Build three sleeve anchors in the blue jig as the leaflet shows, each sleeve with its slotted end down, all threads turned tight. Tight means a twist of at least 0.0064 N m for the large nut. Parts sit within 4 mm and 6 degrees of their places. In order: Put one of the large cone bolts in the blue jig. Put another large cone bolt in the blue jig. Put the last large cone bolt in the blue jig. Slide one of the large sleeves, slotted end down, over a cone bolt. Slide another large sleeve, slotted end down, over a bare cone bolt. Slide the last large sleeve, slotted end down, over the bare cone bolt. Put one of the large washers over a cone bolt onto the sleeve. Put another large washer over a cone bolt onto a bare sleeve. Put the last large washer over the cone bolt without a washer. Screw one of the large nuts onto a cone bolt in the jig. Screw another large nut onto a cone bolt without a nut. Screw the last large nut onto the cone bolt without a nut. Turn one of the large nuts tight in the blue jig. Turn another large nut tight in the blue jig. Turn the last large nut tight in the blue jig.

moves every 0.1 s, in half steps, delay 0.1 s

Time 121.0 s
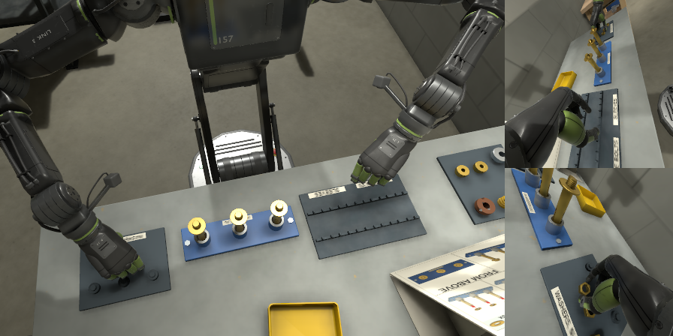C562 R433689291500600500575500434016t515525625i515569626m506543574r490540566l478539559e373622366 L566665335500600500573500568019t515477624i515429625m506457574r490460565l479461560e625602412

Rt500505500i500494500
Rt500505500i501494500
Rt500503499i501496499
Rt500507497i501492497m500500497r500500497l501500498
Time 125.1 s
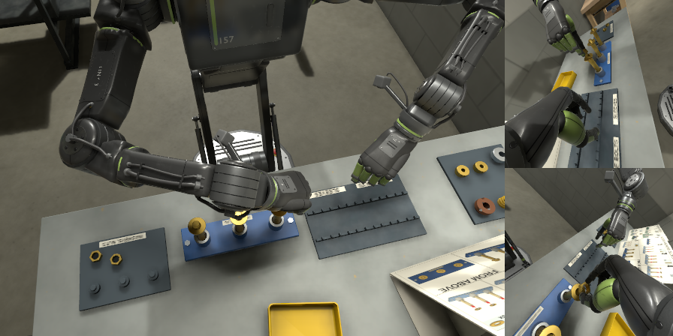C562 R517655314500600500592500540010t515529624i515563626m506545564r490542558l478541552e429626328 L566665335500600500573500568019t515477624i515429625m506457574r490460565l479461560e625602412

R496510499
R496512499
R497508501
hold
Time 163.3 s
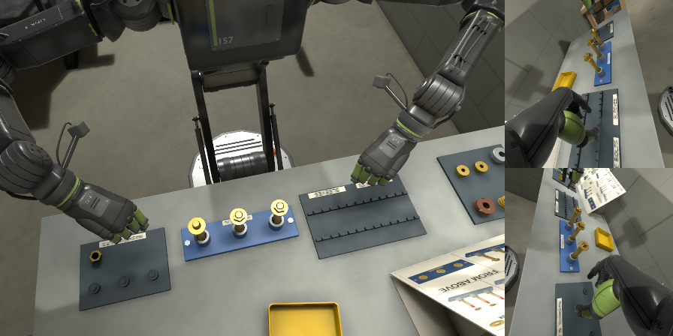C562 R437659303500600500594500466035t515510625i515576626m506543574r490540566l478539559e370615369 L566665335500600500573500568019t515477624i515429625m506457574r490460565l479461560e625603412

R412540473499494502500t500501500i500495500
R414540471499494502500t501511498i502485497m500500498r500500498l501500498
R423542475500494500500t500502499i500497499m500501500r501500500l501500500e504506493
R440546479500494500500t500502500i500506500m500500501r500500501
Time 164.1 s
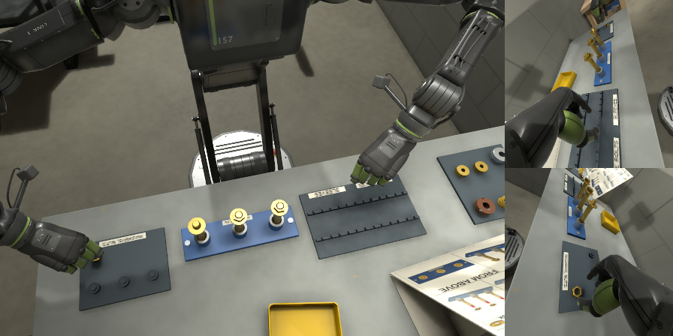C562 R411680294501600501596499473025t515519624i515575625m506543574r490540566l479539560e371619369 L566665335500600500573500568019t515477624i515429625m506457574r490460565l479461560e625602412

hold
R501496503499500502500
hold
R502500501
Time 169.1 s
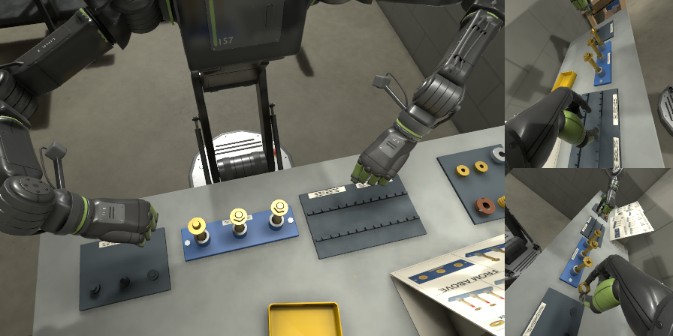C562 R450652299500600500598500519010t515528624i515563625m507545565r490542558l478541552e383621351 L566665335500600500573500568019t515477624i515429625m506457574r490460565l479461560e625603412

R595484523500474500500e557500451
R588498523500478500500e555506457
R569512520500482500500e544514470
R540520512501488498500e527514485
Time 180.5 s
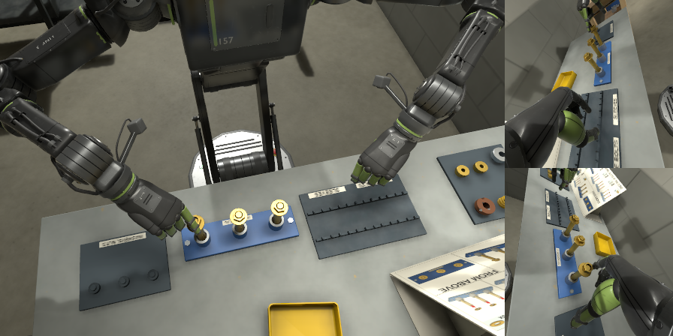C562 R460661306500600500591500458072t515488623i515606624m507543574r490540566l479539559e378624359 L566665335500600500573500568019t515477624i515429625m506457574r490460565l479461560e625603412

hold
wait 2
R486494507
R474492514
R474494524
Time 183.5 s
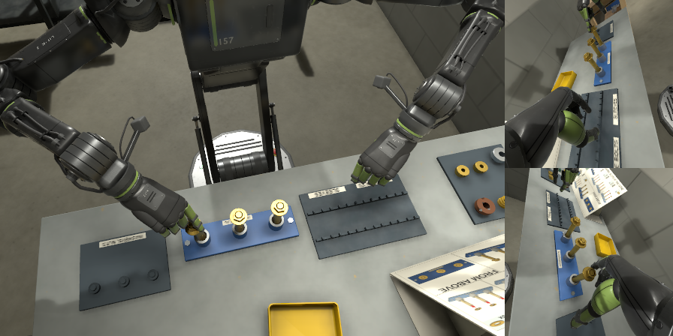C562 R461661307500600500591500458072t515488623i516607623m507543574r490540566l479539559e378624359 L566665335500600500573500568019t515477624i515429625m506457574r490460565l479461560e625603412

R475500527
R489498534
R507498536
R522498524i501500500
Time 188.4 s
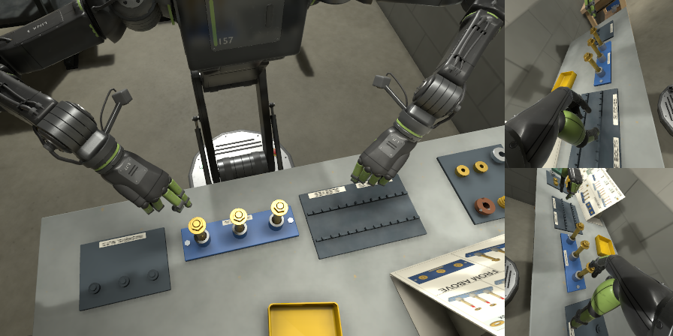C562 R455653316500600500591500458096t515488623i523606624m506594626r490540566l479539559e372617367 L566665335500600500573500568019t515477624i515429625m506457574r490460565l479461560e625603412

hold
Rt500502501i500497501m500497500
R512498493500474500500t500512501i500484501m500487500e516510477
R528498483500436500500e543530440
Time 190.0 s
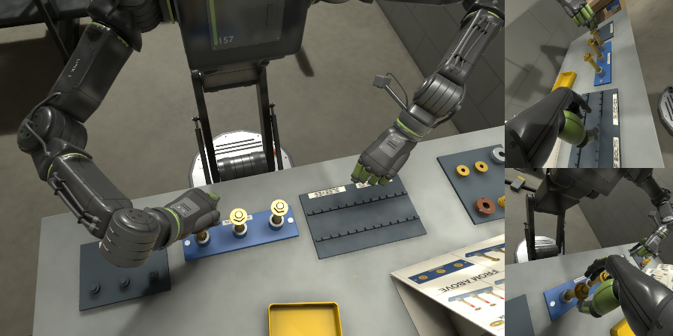C562 R473659304500600500563500578046t515516625i523577625m506577625r490540566l479539560e409625334 L566665336500600500573500568019t515477624i515429625m506457574r490460565l479461560e625602412

hold
hold
Rt500503500i500498500m500498500
Rt500506500i500495500m500495500
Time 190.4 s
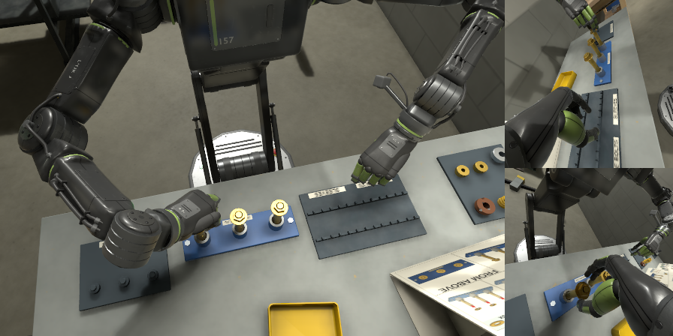C562 R473660304500600500563500578046t515516625i523577625m506577625r490540566l478539560e409626334 L566665335500600500573500568019t515477624i515429625m506457574r490460565l479461560e625602412

Ri500495500
Rt500505500i500495500m500495500
Rt500505500i500495500m500495500
Rt500505500i500495500m500495500
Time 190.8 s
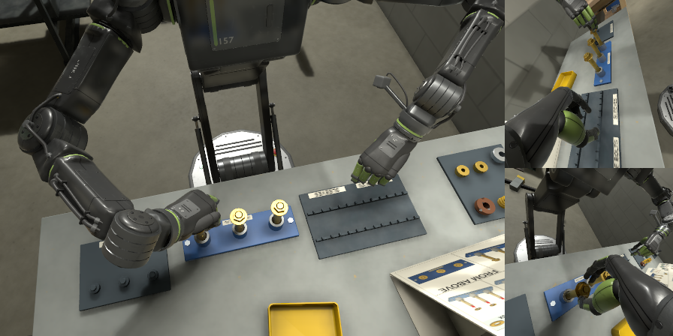C562 R473660304500600500563500578033t515522625i523571625m506571625r490540566l478539560e409626334 L566665335500600500573500568019t515477624i515429625m506457574r490460565l479461560e625602412

Rt500505500i500495500m500495500
Rt500505500i500495500m500495500
Rt500505500i500495500m500495500
Rt500501500i500495500m500495500
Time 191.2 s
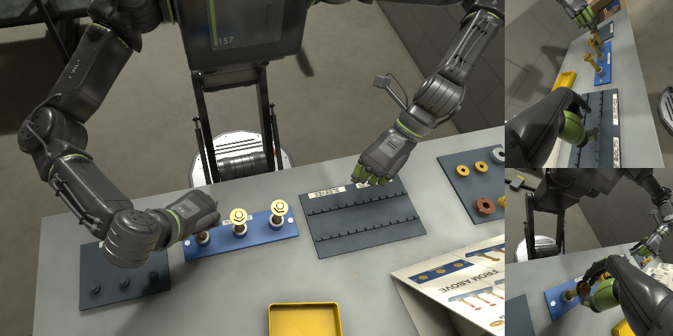C562 R473660304500600500563500578022t516528625i524564626m506565625r490540566l478539560e409626334 L566665335500600500573500568019t515477624i515429625m506457574r490460565l479461560e625603412

Ri500494500m500501500
Rt500507498i500499499m500499499r500500499l501500499
Rt500513497i500499499m500497499r500500497l501500498
Rt501513497i499498499m500495499l501500497
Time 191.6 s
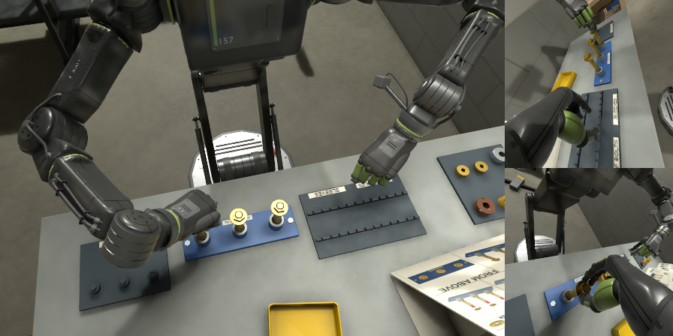C562 R473660304500600500563500578020t515528625i524562626m506564625r490540566l479539559e409626334 L566665335500600500573500568019t515477624i515429625m506457574r490460565l479461560e625603412

Rt501510498i499496499m500495498r500500497
Rr500500497l500500497
Rr500500497
Ri499495498r500500497l500501498
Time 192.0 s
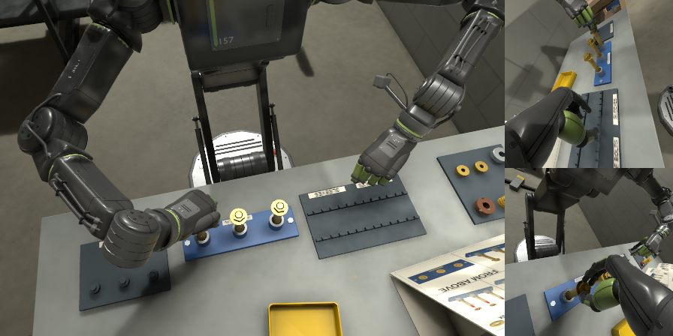C562 R473660304500600500563500578019t516529625i524563626m506564625r490540562l479539556e409626334 L566665335500600500573500568019t515477624i515429625m506457574r490460565l479461560e625602412

R497500501r500500497l501501498
Rt500510497m500495498l500501498
Rr500501497l500501498
Rt501511497l500501498
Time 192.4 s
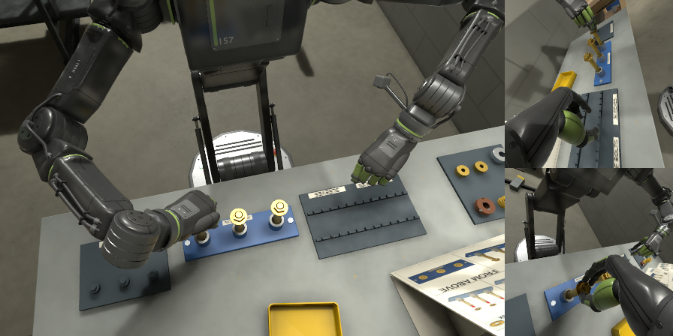C562 R473660304500600500563500578019t515529625i524562625m506564625r490540558l479541553e409626334 L566665335500600500573500568019t515477624i515429625m506457574r490460565l479461560e625602412

hold
Rr499501499l500501499
R498504503t501512497
R498506503500512500500m500494498r500502499
R499506502500552500500t501513497i499495499
R499506502500590500500
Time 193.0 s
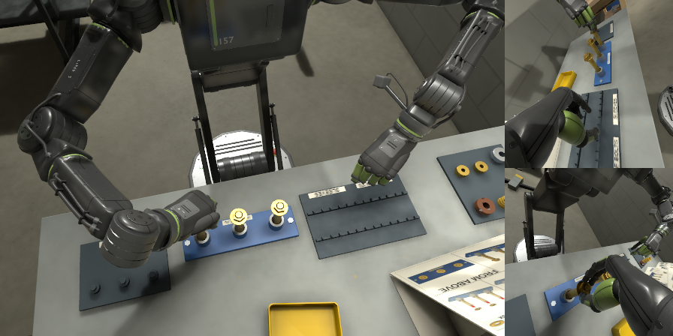C562 R473660304500600500566500576019t515529625i524562625m506564625r490542556l478542551e408626334 L566665335500600500573500568019t515477624i515429625m506457574r490460565l479461560e625602412

R496502502500608500500
R496500502500608500500
R498500503500604500500e436486549
R499500502498600499500e449482540
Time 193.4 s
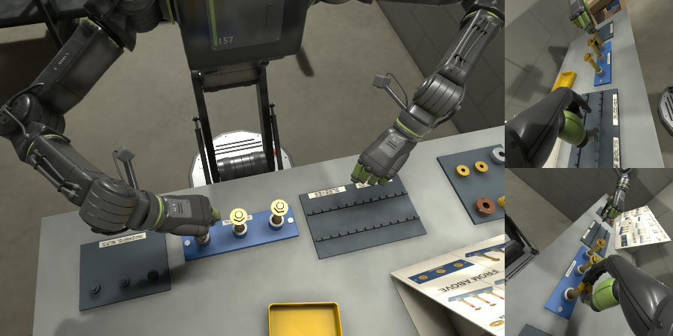C562 R473661304499600500599501513016t515531624i523560625m506564625r490543556l478542551e393628344 L566665336500600500573500568019t515477624i515429625m506457574r490460565l479461560e625603412

R499500502499596497500e466490530
R501500503501596498500e483506518
R501500503500596500500
R499502502500598500500
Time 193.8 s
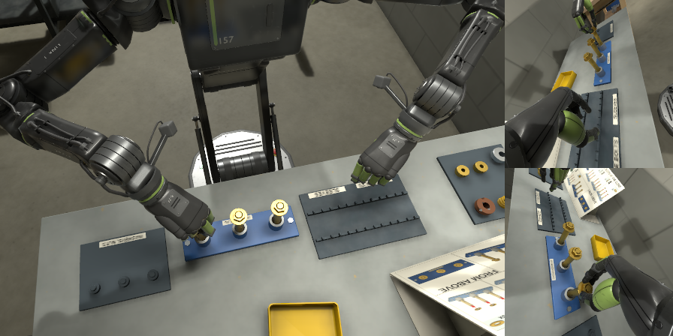C562 R473661304500600501583501445016t515531625i523560625m506564625r490543556l478542551e386626350 L566665335500600500573500568019t515477624i515429625m506457574r490460565l479461560e625602412

R499502502500602500500
R499502502499604502500
R499500502499608502500i500498500m499493498
R499502502502610501500e589512442
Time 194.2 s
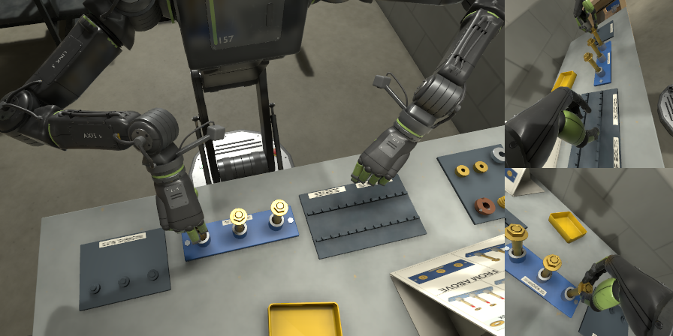C562 R473661304500600500524500403016t515531624i523560625m506564625r490543556l478542551e393630345 L566665335500600500573500568019t515477624i515429625m506457574r490460565l479461560e625602412

R501502503502602501500e580470438
R501502503501584503500e561416442
R498502503501574503500e548388453
R493500503501558503500e540408469
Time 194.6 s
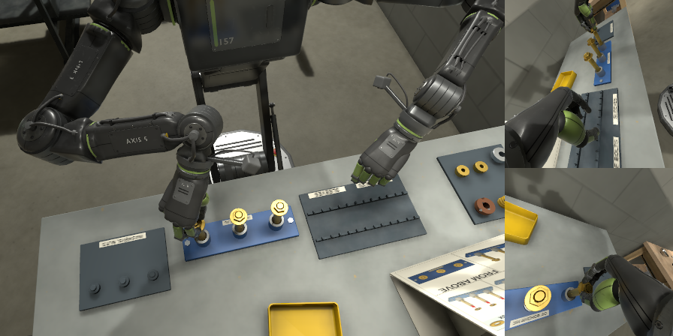C562 R473661304501600500454500411016t515531624i523560625m506564625r490543556l478542551e409624333 L566665335500600500573500568019t515477624i515429625m506457574r490460565l479461560e625603412

R493500503502530501500t502507498i500500499m500494498e522454486
hold
hold
Rt501509498i500499500m500493498
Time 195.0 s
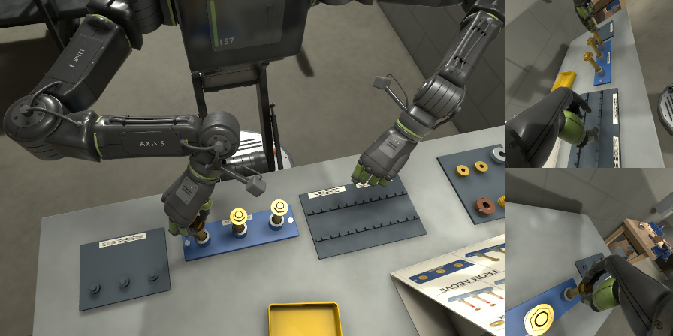C562 R473661304500600500432500427016t516531624i524560624m506564625r490543556l478542551e414612329 L566665335500600500573500568019t515477624i515429625m506457574r490460565l479461560e625603412

R499500502500500500500t500510497
R499500502500502500500t500505499m500496499
R499498502500508500500t500501500i500500499m500499500e507490497
R498498503500512500500t500498500i500502500m500502500e512484496
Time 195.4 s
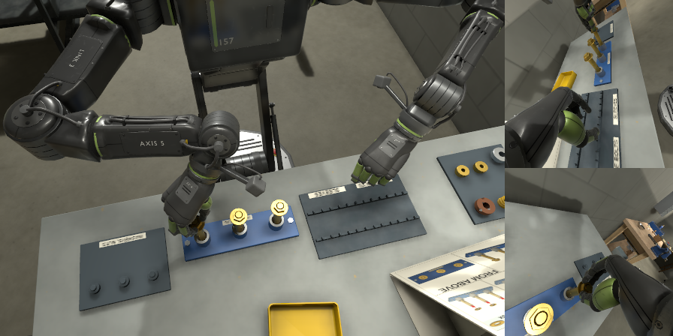C562 R473661304500600500431500427016t516531624i524560625m506564625r490543556l478542551e414612329 L566665335500600500573500568019t515477624i515429625m506457574r490460565l479461560e625603412

R499496502500514500500t500496500i500505500m500504500e511482495
R497484501500510500500t500491500i500510501m500509500r500499502l500499501e508476496
R498460499t500487500i500513501m500512500r500498504l500498503e503462499 Le502508501
R500448500500486500500t499490500i500511501m500509500r500499503l501498506e492440504
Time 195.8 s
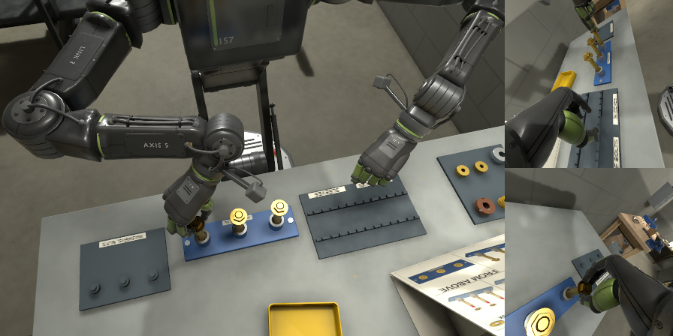C562 R473660304500600500425500433027t516526625i524566625m506569626r490543556l478542551e416608328 L566665335500600500573500568019t515477624i515429625m506457574r490460565l479461560e625603412

R508464503500452500500i500506500r500499506l500499504e477426513 Le499496497
R514486507500424500500m500501500l500500502e457446522
R519494508501408498500i500501500l500500502e443474527
R519500508501404498500r500500502e434508530
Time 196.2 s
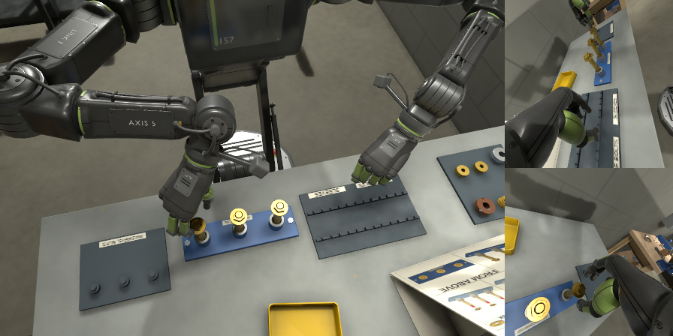C562 R475652304500600500450499414046t515516625i524576625m506578626r490541563l478540556e411595331 L566664335500600500573500568019t515477624i515429625m506457574r490460565l479461560e625603412

R520498506500402500500r500500502
R521498504500400500500t500501500l500500501
R522498507499400497500
R522496507499402497500l501500501
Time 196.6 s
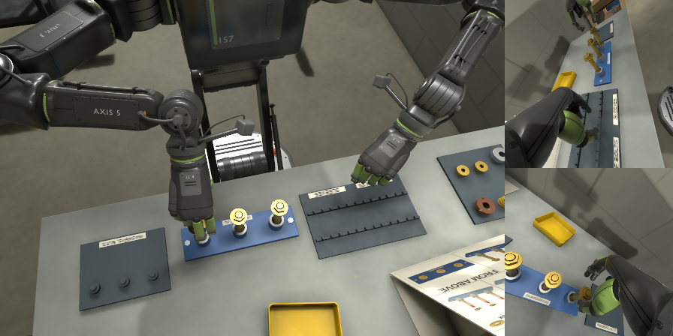C562 R479653305499600501520501402047t515516625i524577625m506578626r490541565l478540558e398597337 L566665335500600500573500568019t515477624i515429625m506457574r490460565l479461560e625602412

R520496506499408497500
R518496505499412497500
R518496505499416497500l500499501e499502502
R518496505501418498500
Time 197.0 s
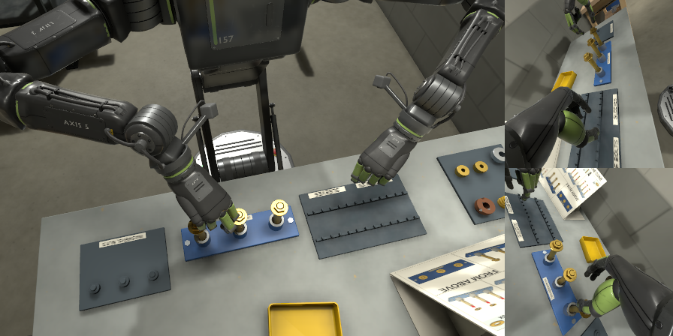C562 R484652307499600500578501438046t515516625i524577625m506578626r490541565l479540559e391599342 L566665335500600500573500568019t515477624i515429625m506457574r490460565l479461560e625602412

R518496505500416500500e523524480
R520496506500414500500r500500501e537540470
R520498506501412498500e551538464
R520498506501406498500e566526460
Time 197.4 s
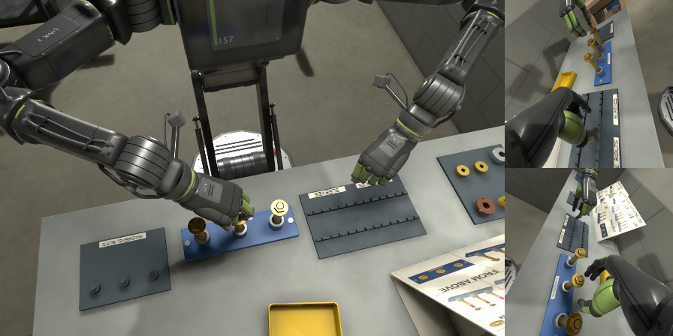C562 R488652308499600500600501495046t515516625i524577625m506578626r490541566l479539560e396603338 L566664335500600500573500568019t515477624i515429625m506457574r490460565l479461560e625602412

R520498506498404499500e578516459
R522500507498408499500e587510460
R517506507500424500500
R511518505500450500500
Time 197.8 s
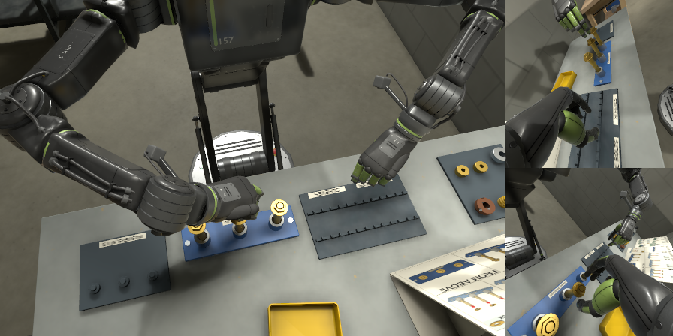C562 R493652309500600500580500560046t515516625i524577625m506578626r490541566l479539560e412607330 L566665335500600500573500568019t515477624i515429625m506457574r490460565l479461560e625603412

R505528503500474500500
R498538503
R495532504
R496516502
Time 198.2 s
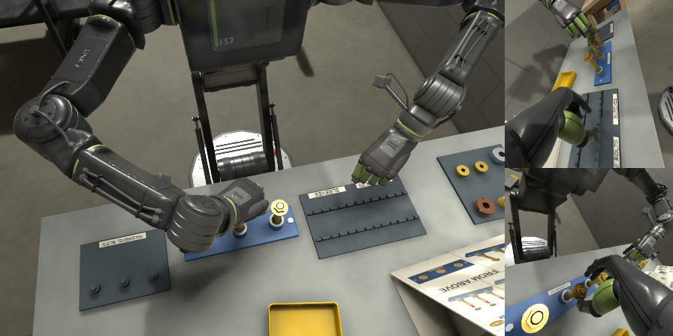C562 R495658309500600501563500578046t515516625i524577625m506578626r490541566l479539560e420611327 L566665335500600500573500568019t515477624i515429625m506457574r490460565l479461560e625603413

R499502502
hold
hold
Rt500505500i500495500m500494500
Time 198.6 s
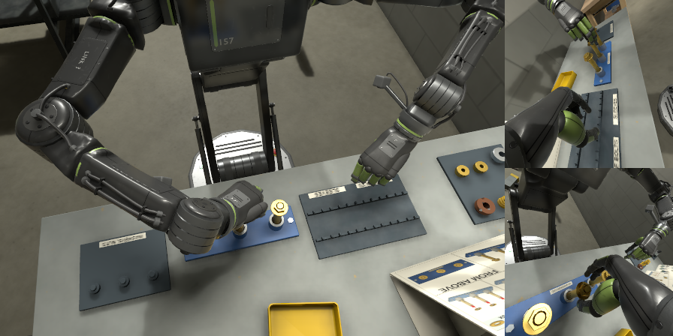C562 R495660309500600500563500578046t515516625i524577625m506578626r490541566l479539560e419612327 L566665335500600500573500568019t515477624i515429625m506457574r490460565l479461560e625603412

hold
Rt500505500i500495500m500494500
Rt500505500i500495500m500494500
Rt500505500i500495500m500494500
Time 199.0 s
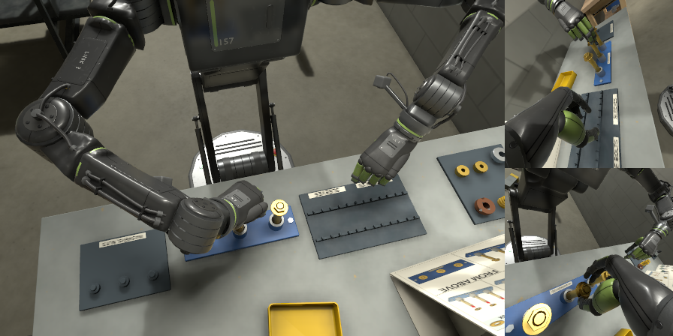C562 R495660309500600500563500578036t515521625i524572625m506572626r490541566l479539560e419612327 L566665335500600500573500568019t515477624i515429625m506457574r490460565l479461560e625603412

Rt500505500i500494500m500494500
Rt500505500i500494500m500494500
Rt500506500i500494500m500494500
Rt500501500i500494500m500499500
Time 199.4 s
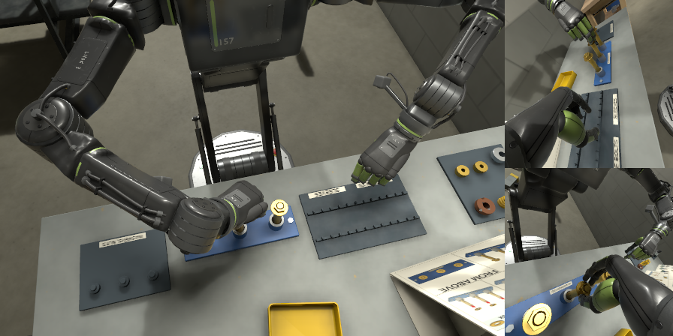C562 R495660309500600500563500578023t515526625i524565626m506565626r490541566l479539560e419612327 L566665335500600500573500568019t515477624i515429625m506457574r490460565l479461560e625603412

Ri500494500m500500499
Rt500506498i499499499m500496498
Rt500512497i499498499m500494498r500500498l500501498
Rt501513497r500500497l501500497
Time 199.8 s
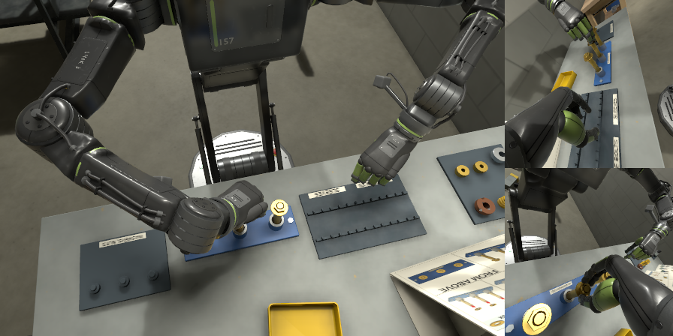C562 R495660309500600500563500578021t515526625i524561626m506563625r490541566l479539560e419612327 L566665335500600500573500568019t515477624i515429625m506457574r490460565l479461560e625603412

Ri499496499l501500497
Ri499495498m500494498r499500497l501500497
Rr499500497
Rr500500497l500500498
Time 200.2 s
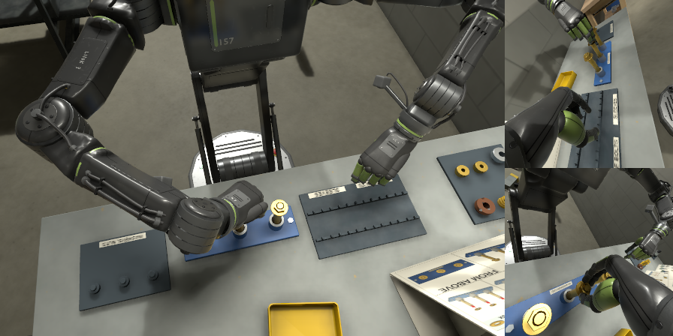C562 R495660309500600500563500578019t515528625i524562626m506563626r490541563l479539556e419612327 L566665335500600500573500568019t515477624i515429625m506457574r490460565l479461560e625603412

R497502501r500500497l500500498
R497504501500520500500l500501498
R497504501500562500500t501512497i499495499m500493498r500501497l500501498e447496518
R496502502499594502500t501514497i499494499l500501498e423488528
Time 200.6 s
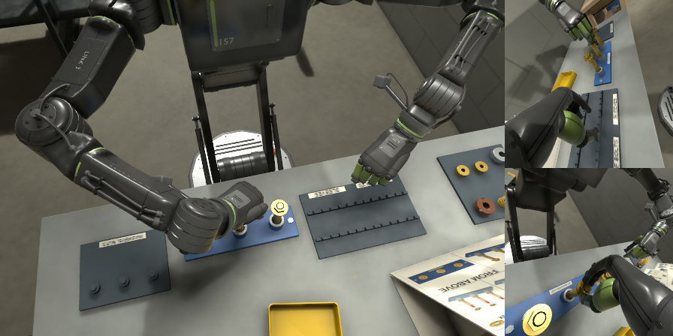C562 R495660309500600500567500574019t515528625i524562625m506562626r490540559l479540554e418612328 L566665335500600500573500568019t515477624i515429625m506457574r490460565l479461560e625603412

R495502504498606499500m500493497r500501498e419480535
R498502503499604497500t502514496i499494498l500501499e433468532
R498502503501590498500t504514496r500501499l500501499e456466523
R499502502500580500500e473472515
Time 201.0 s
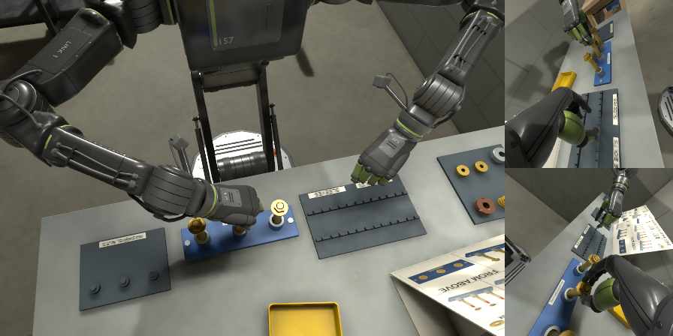C562 R494661309499600500599501511018t513528625i524561626m507562626r490541557l478541552e403607334 L566664336500600500573500568019t515477624i515429625m506457574r490460565l479461560e625603412

R499502502500574500500e486470510
R498502503500572500500e498472503
R497500505500570500500e507484497
R499500504500574500500
